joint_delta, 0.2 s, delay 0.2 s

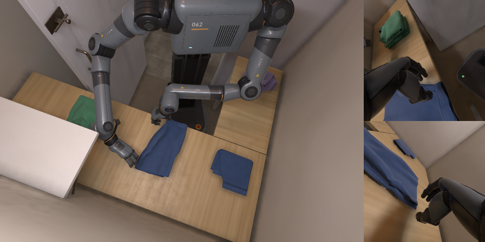R joints -14 47 -6 92 101 -38 -87, 464 -378 869, 37 9 -93, 59 75 31, 41, tips 17 18 123, 26 76 125, 6 76 124, -15 76 121. L joints 40 2 -91 89 35 -67 -4, 268 -191 876, 15 33 -93, 20 91 36, 39, tips 17 -19 124, 26 -75 125, 6 -75 125, -15 -75 121. Torso joints 835. Base. Camera 634 -217 1887, -32 11 -94, 11 99 8

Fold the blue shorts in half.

R401569466646362631757502t500498500i500501500m500501500r500501500 L449615537633444544558504t500502500i500498500m500498500r500498500 B500500500
